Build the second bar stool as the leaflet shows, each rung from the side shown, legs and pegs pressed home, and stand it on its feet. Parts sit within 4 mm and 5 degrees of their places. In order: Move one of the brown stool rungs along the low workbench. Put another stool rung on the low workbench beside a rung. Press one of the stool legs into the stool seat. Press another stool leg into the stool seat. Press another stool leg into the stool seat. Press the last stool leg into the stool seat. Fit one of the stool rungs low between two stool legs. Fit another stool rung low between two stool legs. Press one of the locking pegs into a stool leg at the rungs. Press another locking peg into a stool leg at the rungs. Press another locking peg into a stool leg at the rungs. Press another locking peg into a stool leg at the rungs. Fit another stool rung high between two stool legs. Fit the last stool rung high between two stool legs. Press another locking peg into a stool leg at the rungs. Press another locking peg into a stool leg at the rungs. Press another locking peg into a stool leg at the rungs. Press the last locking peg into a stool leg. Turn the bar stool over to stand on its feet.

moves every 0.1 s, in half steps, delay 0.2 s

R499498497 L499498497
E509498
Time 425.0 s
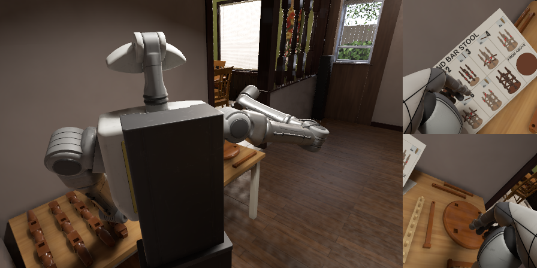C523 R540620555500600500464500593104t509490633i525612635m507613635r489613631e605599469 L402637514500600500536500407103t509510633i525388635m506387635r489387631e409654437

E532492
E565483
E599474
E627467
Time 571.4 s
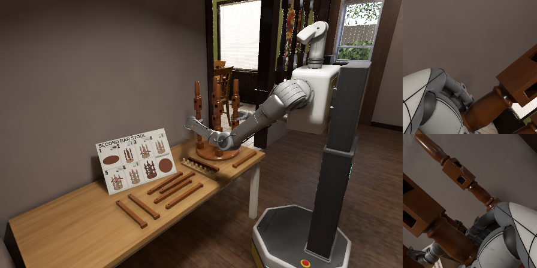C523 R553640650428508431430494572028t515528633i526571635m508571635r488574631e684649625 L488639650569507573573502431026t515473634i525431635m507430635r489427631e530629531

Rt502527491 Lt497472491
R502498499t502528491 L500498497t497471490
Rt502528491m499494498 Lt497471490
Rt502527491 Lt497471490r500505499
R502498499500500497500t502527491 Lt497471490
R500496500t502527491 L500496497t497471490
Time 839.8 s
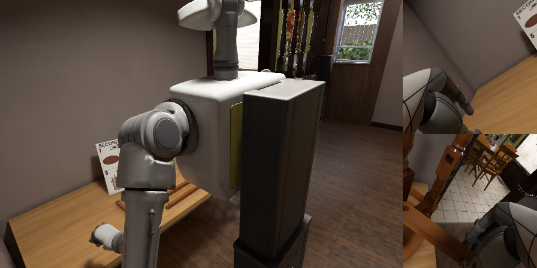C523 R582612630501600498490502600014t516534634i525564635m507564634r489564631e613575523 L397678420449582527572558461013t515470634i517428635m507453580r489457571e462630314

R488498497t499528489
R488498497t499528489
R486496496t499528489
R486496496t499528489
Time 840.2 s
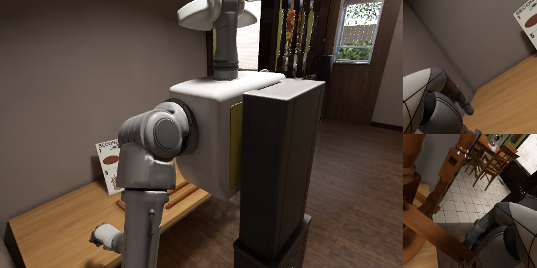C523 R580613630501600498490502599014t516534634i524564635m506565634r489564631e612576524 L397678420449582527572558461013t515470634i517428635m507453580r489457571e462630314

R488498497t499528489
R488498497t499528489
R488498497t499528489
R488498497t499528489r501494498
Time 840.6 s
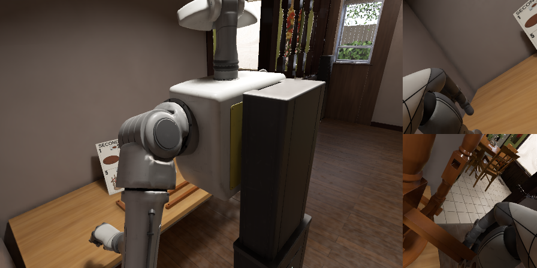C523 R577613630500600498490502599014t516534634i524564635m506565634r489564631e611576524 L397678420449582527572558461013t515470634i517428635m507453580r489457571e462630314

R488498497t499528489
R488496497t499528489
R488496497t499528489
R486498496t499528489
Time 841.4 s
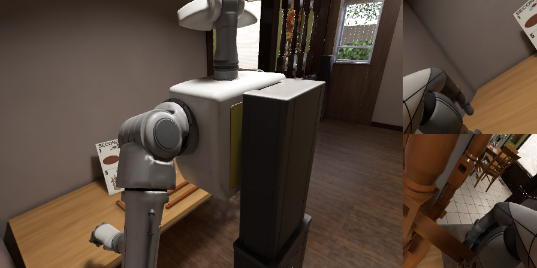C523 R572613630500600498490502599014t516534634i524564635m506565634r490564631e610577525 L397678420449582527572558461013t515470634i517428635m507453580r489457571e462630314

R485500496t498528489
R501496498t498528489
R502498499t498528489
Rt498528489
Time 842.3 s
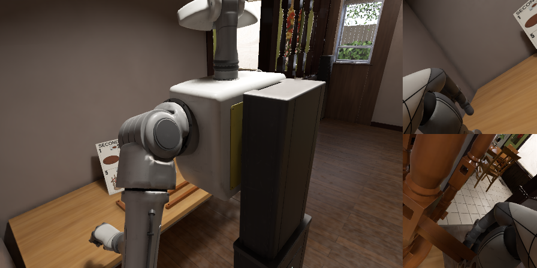C523 R572613630500600498490502599014t516534634i525564635m506564634r490564631e609577525 L397678420449582527572558461013t515470634i517428635m507453580r489457571e462630314

R499494496497500495500t498528489
R495494496497500497500t498528489
R491494495t498528489
R489496495t498528489
R488496497t498528489
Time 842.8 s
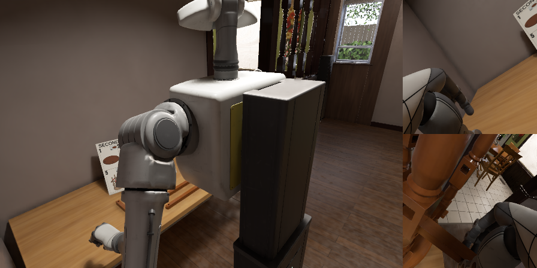C523 R571613630502600496490504599014t516534634i525564635m506564634r489564631e609576526 L397678420449582527572558461013t515470634i517428635m507453580r489457571e462630314

R488496499t498528489
R486496498t498528489
R486496498t498528489
R488496497t498528489
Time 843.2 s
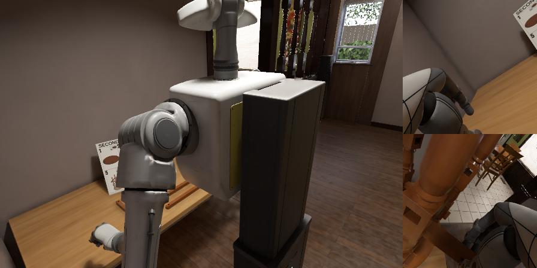C523 R568613629502600496490504599014t516534634i525564635m506564634r489564631e608576527 L397678420449582527572558461013t515470634i517428635m507453580r489457571e463630314

R488496497t498528489
R488496499t498528489
R488496499t498528489
R488496499t498528489
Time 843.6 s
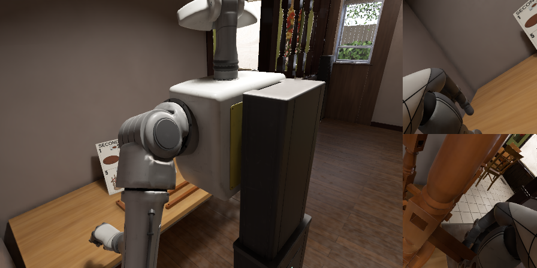C523 R566612629502600496490504599014t516534634i525564635m506564634r489564631e606577528 L397678420449582527572558461013t515470634i517428635m507453580r489457571e463630314

R486496496t498528489
R486496496t498528489
R488496497t498528489
R488498497t498528489
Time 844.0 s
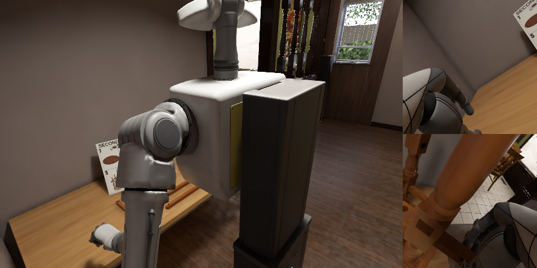C523 R563612629502600496490504599014t516534634i525564635m506564634r489563631e605577529 L397678420449582527572558461013t515470634i517428635m507453580r489457571e462630314

R486498496t498528489
R486498496t497528489
R490496497t497528489
Rt497528489
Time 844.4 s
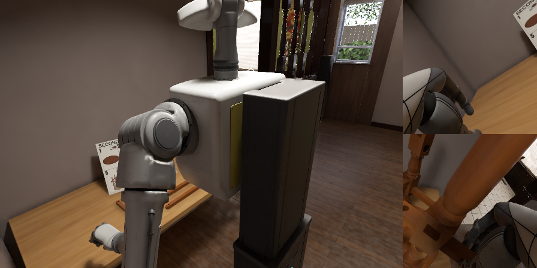C523 R561612629502600496490504599014t516533634i525564635m506564634r489563631e604577529 L397678420449582527572558461013t515470634i517428635m507453580r489457571e463630314

Rt497528489
Rt497528489
Rt498527490i498488496m500494498
Rt498513496i499494498m500497499r500497499
Rt500499500i501500500m499500500r500501500
Ri500501500m500501500
Ri500501500r500501500
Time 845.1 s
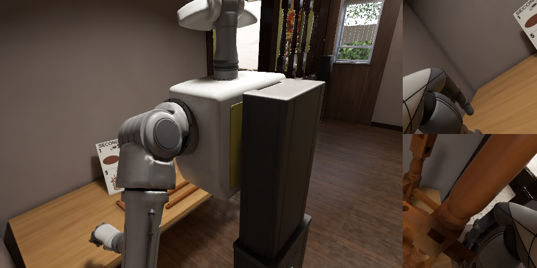C523 R560612629502600496490504599017t515531634i525565635m506565634r489564632e604578529 L397678420449582527572558461013t515470634i517428635m507453580r489457571e463630314

Rt500501500i500501500m500501500r500501500
Rt500499500i500502500m500502500r500502500
Rt499496500i500506500m500505500r500506500
Rt499492499i500509500m500509500r500509500
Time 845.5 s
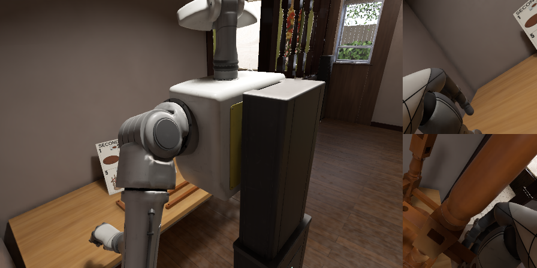C523 R560612629502600496490504599019t515531635i525566635m506566635r488566632e604577529 L397678420449582527572558461013t515470634i517428635m507453580r489457571e463630314

Rt499491499i500512500m500512500r500510500
Ri500509501m500510501r500510500
Rt499496500i500506500r500508500
hold
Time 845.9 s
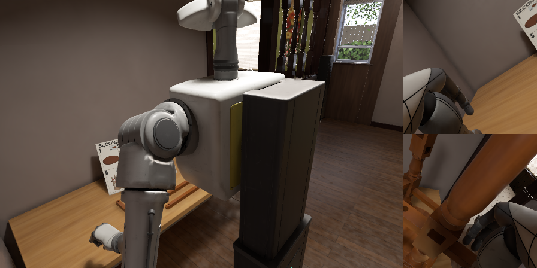C523 R560612629502600496490504599041t514522634i525579636m506579635r488578632e604577529 L397678420449582527572558461013t515470634i517428635m507453580r489457571e463630314

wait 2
Rt500501500
hold
R511498497
R528498497
R551496497501502502500
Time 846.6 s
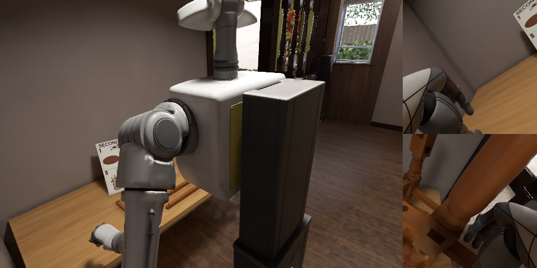C523 R560612629502600496490504599044t514521634i525581635m506580636r488582632e604577529 L397678420449582527572558461013t515470634i517428635m507453580r489457571e463630314

R568494500503504505500
R585496500503504505500
R595500501503502505500
R599504500503504505500
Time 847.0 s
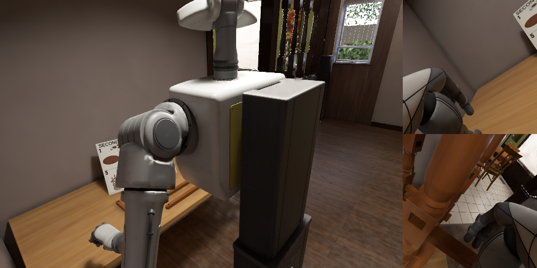C523 R571612630500600497492503600043t514521634i525581635m506580636r488582632e610577525 L397678420449582527572558461013t515470634i517428635m507453580r489457571e462630314

R601504501503504505500
R585502492503504505500
R562500478
R536500466
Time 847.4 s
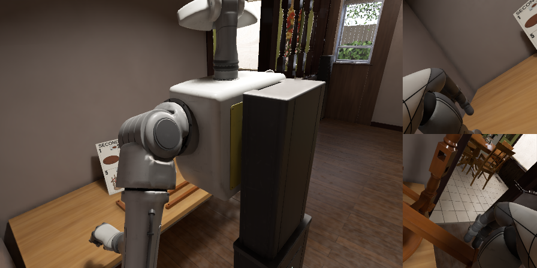C523 R591613630496600499494501600043t514521634i525581635m506580636r488582632e616576520 L397678420449582527572558461013t515470634i517428635m507453580r489457571e462630314

R516500463
R505500472
hold
hold
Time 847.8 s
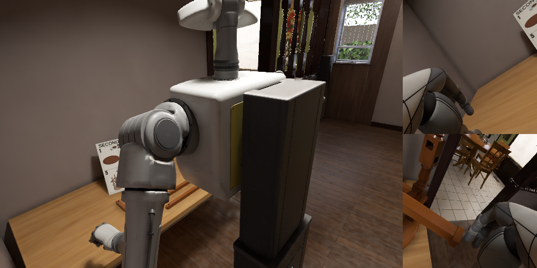C523 R598614624495600500495500600043t514521634i525581635m506580636r488582632e621578513 L397678419449582527572558461013t515470634i517428635m507453580r489457571e462630314

hold
hold
hold
hold
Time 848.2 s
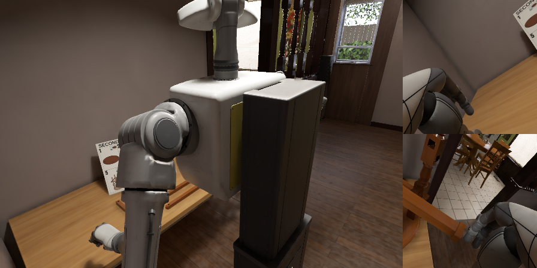C523 R598614624495600500495500600043t514521634i525581635m506580636r488582632e621578513 L397678420449582527572558461013t515470634i517428635m507453580r489457571e462630314

R499496496
hold
R499496496
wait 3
R501500498
R499502498
R494500498501500502500
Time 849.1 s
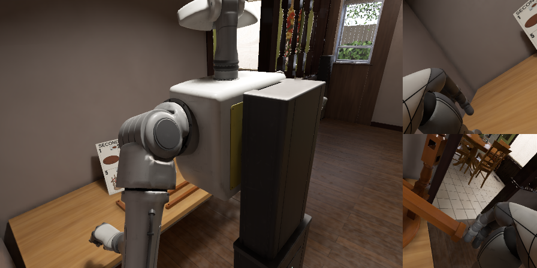C523 R598614624495600500495500600043t514521634i525581635m506580636r488582632e622578513 L397678420449582527572558461013t515470634i517428635m507453580r489457571e462630314

R490498497501500504500
R490496497500500506500
R490496497500500506500
R489496495500500506500
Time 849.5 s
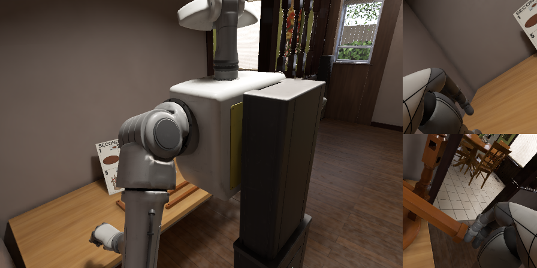C523 R597614624493600500495500600043t514521634i525581635m506580636r488582632e621579513 L397678420449582527572558461013t515470634i517428635m507453580r489457571e462630314

R489496495500500508500
R491496495500500508500i499500501
R491494495500500508500
R489496495500500508500
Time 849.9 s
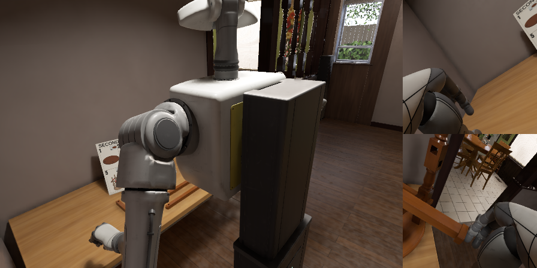C523 R594614623488599500495500600043t514521634i525581635m506580636r488582632e621580513 L397678420449582527572558461013t515470634i517428635m507453580r489457571e462630314

R489496495500500508500
R489498495500500508500i501500499
R489496495499500510500
R491496495499500510500
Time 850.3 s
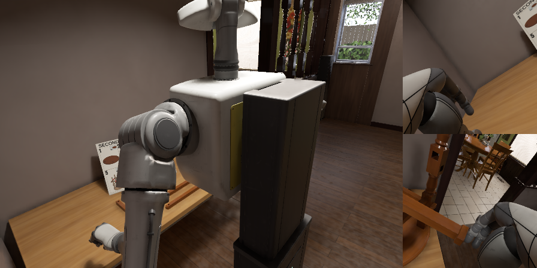C523 R592614623482598499495500600043t514521634i524581636m506580636r488582632e621581513 L397678420449582527572558461013t515470634i517428635m507453580r489457571e462630314

R491496495500500508500
R491498495500500508500
R488500497500498508500
R490500497500498508500
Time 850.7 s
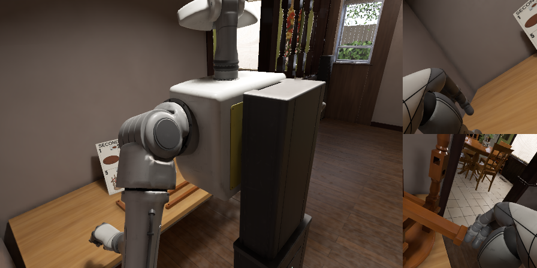C523 R590614622476597499495500600043t514521634i525581635m506580636r488582632e620583512 L397678420449582527572558461013t515470634i517428635m507453580r489457571e462630314

R491500495500500508500
R489498495500502508500
R489496495500500508500
R487496494500500508500i500500501
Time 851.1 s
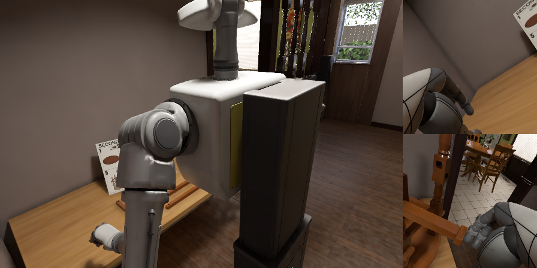C523 R588614622470595498495500600043t514521634i525581635m506580636r488582632e619584512 L397678420449582527572558461013t515470634i517428635m507453580r489457571e462630314

R489496495500500508500
R488498497499500510500
R488498497499500510500
R491498495500500508500
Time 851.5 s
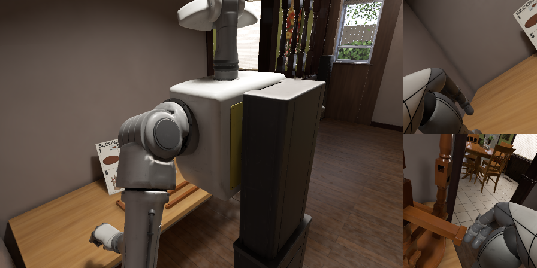C523 R584614622463593498495500600043t514521634i525581636m506580636r488582632e619586512 L397678420449582527572558461013t515470634i517428635m507453580r489457571e462630314

R491496495500500508500
R491496495500500508500
R497492497
R502488499
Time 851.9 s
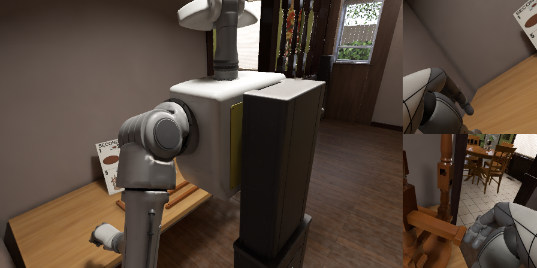C523 R582614622458591498495500600043t514521634i525581636m506580636r488582632e618587512 L397678420449582527572558461013t515470634i517428635m507453580r489457571e462630314

R502484499
R501486496
R499486496
R499486496
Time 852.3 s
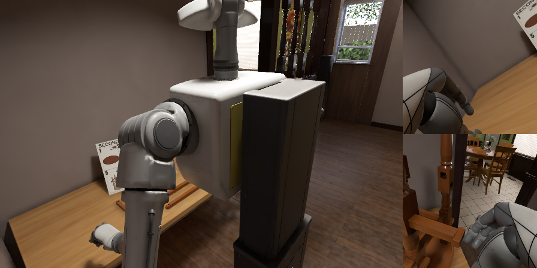C523 R582612622457590498495500600043t514521634i525581636m506580636r488582632e618587512 L397678420449582527572558461013t515470634i517428635m507453580r489457571e462630314

hold
hold
hold
R499496498
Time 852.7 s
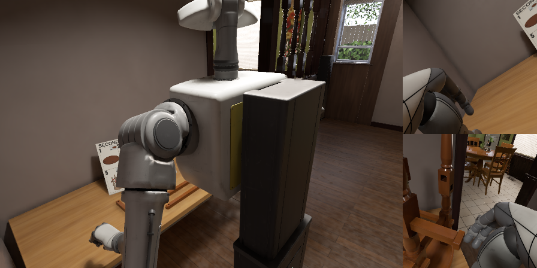C523 R582611622457590498495500600043t514521634i525581636m506580636r488582632e619586512 L397678420449582527572558461013t515470634i517428635m507453580r489457571e462630314

R499494498
R497492497
R492494498
R488496497
R486496498
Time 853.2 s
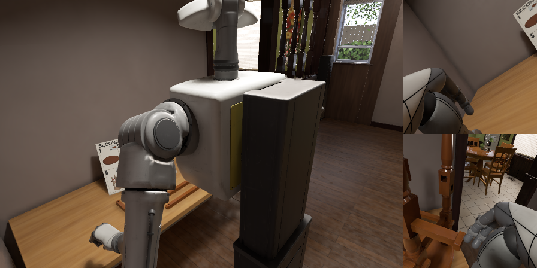C523 R581610622457590498495500600043t514521634i525581636m506580636r488582632e618586512 L397678420449582527572558461013t515470634i517428635m507453580r489457571e462630314

R488498499
R488498499
R488498497
R488496497
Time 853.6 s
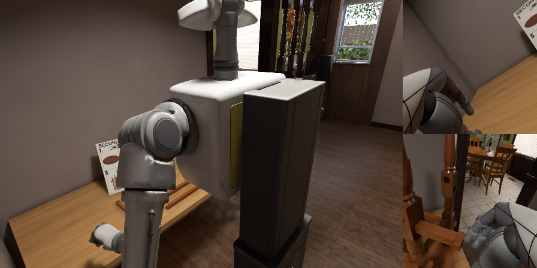C523 R579610622457590498495500600043t514521634i525581636m506580636r488582632e618586513 L397678420449582527572558461013t515470634i517428635m507453580r489457571e462630314

R488496497
R486498498
R486498498e499496502
R488496497i500500499
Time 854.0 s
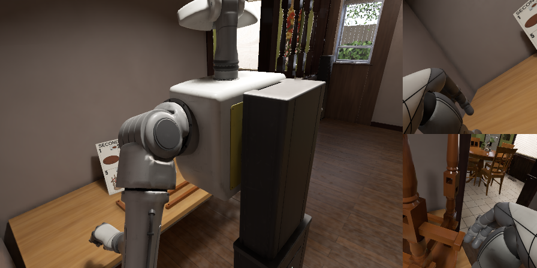C523 R576610622457590498495500600043t514521634i525581636m506580636r488582632e617587514 L397678420449582527572558461013t515470634i517428635m507453580r489457571e462630314

R489496495
R489496495
R488496497
R488498497
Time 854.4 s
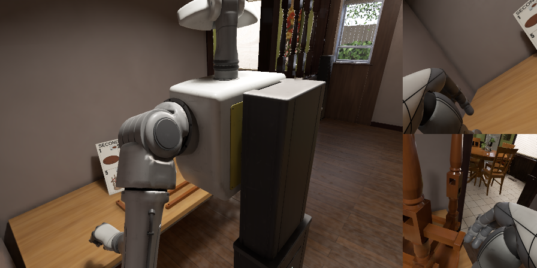C523 R574610622457590498495500600043t514521634i525580635m506580636r488582632e617586514 L397678420449582527572558461013t515470634i517428635m507453580r489457571e462630314

R488498497
R488498497i500501501
R488496497
R488496497
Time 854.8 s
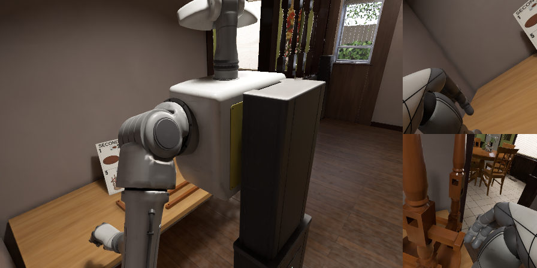C523 R571610622457590498495500600044t514521634i525581635m506580636r488582632e616586514 L397678420449582527572558461013t515470634i517428635m507453580r489457571e462630314

R488498497i500499500
R488498497
R489498495
R489496495
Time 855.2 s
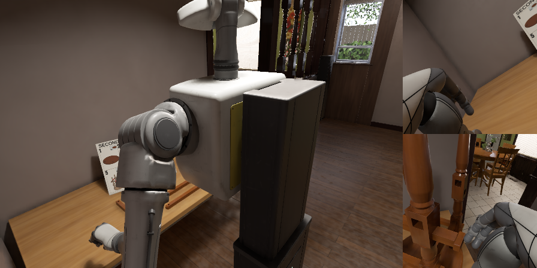C523 R569610622457590498495500600043t514521634i524581636m506580636r488582632e616587515 L397678420449582527572558461013t515470634i517428635m507453580r489457571e462630314

R489496495
R488496497
R488498497
R488498497
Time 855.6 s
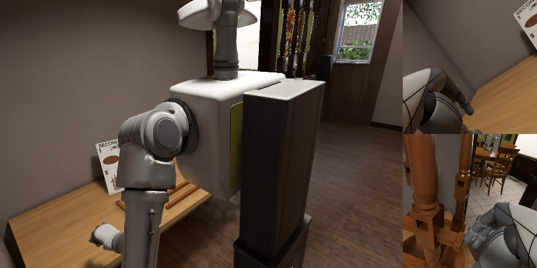C523 R567610621457590498495500600043t514521634i524580636m506580636r488582632e615587515 L397678420449582527572558461013t515470634i517428635m507453580r489457571e462630314

R488496497
R488496497
R488498497
R488498497
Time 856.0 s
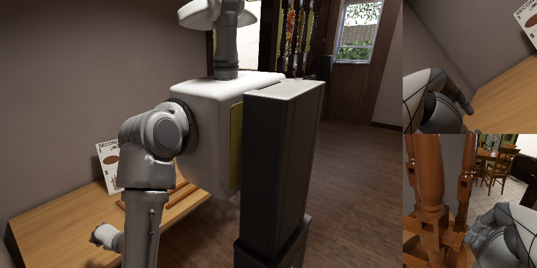C523 R564610621457590498495500600043t514521634i524580636m506580636r488582632e615588515 L397678420449582527572558461013t515470634i517428635m507453580r489457571e462630314

R488498497
R487496494
R487496494
R486496496
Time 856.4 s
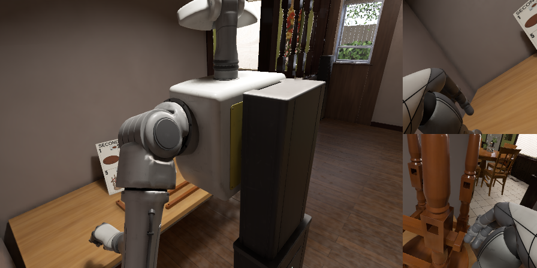C523 R562610621457590498495500600043t514521634i524580636m506580636r488582632e614588516 L397678420449582527572558461013t515470634i517428635m507453580r489457571e462630314

R488498497
R488498497
R488498497
R490498497
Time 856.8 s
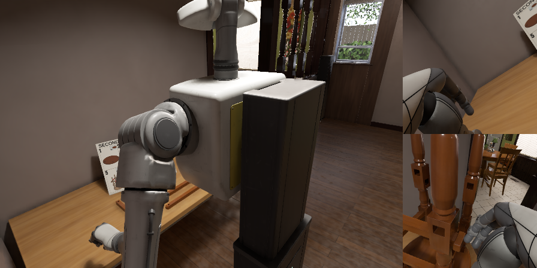C523 R559610621457590498495500600043t514521634i524580636m506580636r488582632e613589516 L397678420449582527572558461013t515470634i517428635m507453580r489457571e462630314

R493498496
Ri501501500
R501498498
R501498498
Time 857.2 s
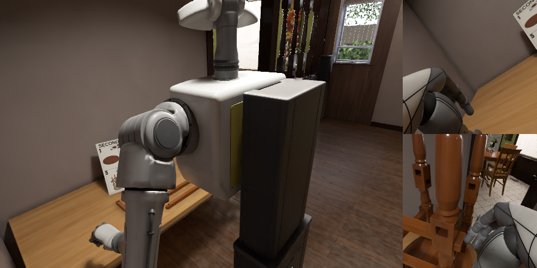C523 R558610621457590498495500600043t514521634i524580636m506580636r488582632e613589517 L398678420449582527572558461013t515470634i517428635m507453580r489457571e462630314

hold
Ri501501500
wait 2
R516496496t500501500i501499500m500498500r500498500
R534498497i501500500m500499500r500496500
R559500496501498498500t500507499i500496499m500498499
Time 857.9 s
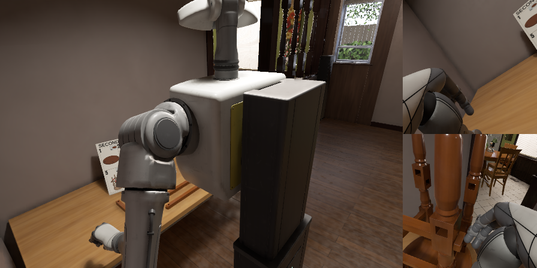C523 R559610621457590498495500600043t514521634i525580635m506580636r488582632e613589516 L397678420449582527572558461013t515470634i517428635m507453580r489457571e462630314

R570502488502496492500t501516497i499491499m500496499
R557510466503490482500t500501500i500498500m500498500
R534518445505486474500t500502500i500499500m500498500
R518522434507482469500t499493502i500503501m500501501
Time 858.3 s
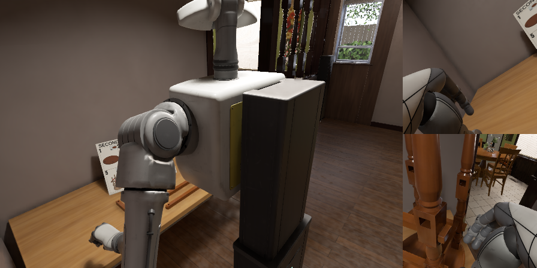C523 R570611619461592498493499600029t515531632i525575635m506577635r488578632e618587512 L397678420449582527572558461013t515470634i517428635m507453580r489457571e462630314

R514524435505482468500
R510528434505482468500
R504532433504480470500
R485538425504476476500
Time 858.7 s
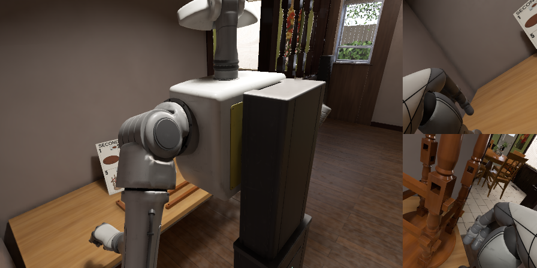C523 R576617605485599499479498598036t514525634i525577636m506577636r488578632e626586503 L397678419449582527572558461013t515470634i517428635m507453580r489457571e462630314

R463542422503472482500
R446544425501470488500
R436544433500472494500
R431544435499472498500
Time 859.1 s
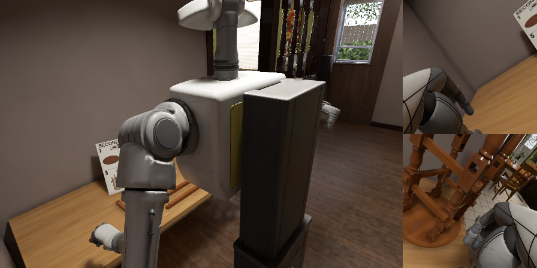C523 R572625592498600500463499593036t514525634i525577636m506577636r488578632e630589495 L397678419449582527572558461013t515470634i517428635m507453580r489457571e462630314

R426544436500472500500
R424542438499472502500
R425540442499474502500
R425540440498474501500
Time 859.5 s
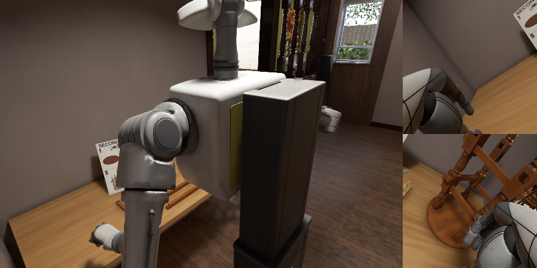C523 R555635577501600501444500583036t514525634i525577636m506577636r488578632e628593492 L397678420449582527572558461013t515470634i517428635m507453580r489457571e462630314

R425540440499474502500
R423540441499472502500
R422540443499472502500
R423536441499472502500
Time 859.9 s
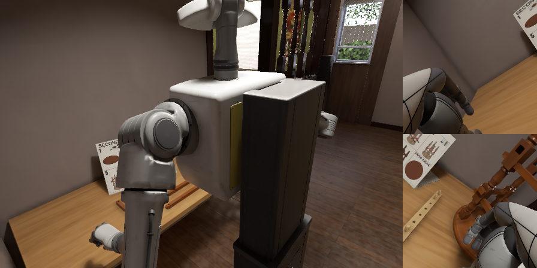C523 R540645565501600500429500570036t514525634i525577636m506577636r488578632e625599492 L397678420449582527572558461013t515470634i517428635m507453580r489457571e463630314

R423536440499472502500
R421532439498472499500
R417526440500470500500
R416522442499470502500
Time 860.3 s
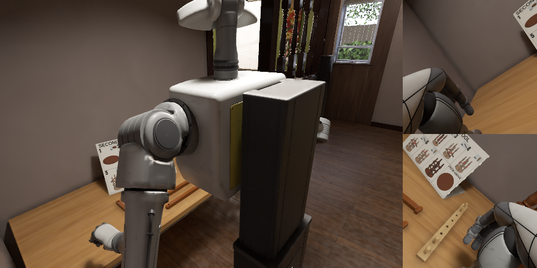C523 R525652555500600500418500557036t514525634i525577636m506577636r488578632e619605494 L397678419449582527572558461013t515470634i517428635m507453580r489457571e463630314

R418522444499470502500
R419522447498470501500
R419520449499470502500
R416518450499470502500e441530525
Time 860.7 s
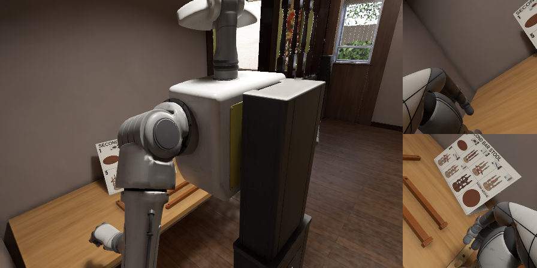C523 R506658542501600500406500535036t514525634i525577636m506577636r488578632e610610500 L397678419449582527572558461013t515470634i517428635m507453580r489457571e463630314

R413518447499470502500e435532526
R412518445500468500500e428530528
R411522447500468500500
R412520449499470502500
